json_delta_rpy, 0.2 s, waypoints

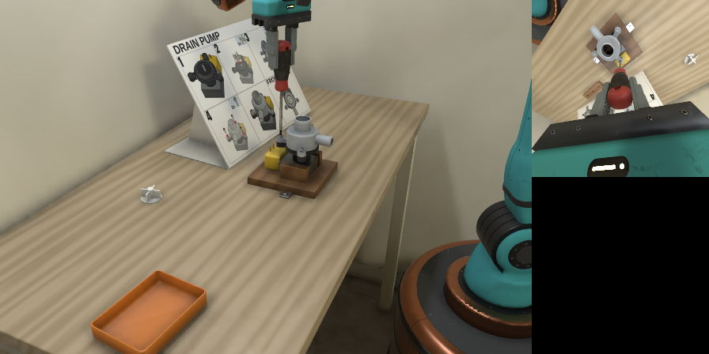R 611 54 256, 0 0 -100, 70 71 0, 32. Camera 508 1040 526, 12 -87 -48, -99 -13 0

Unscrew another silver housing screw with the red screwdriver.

{"arm": {"position": {"x": 0.8, "y": -0.4, "z": -3.2}, "rotation": {"roll": 0.0, "pitch": 0.1, "yaw": 37.8}, "grip": 0.20}}
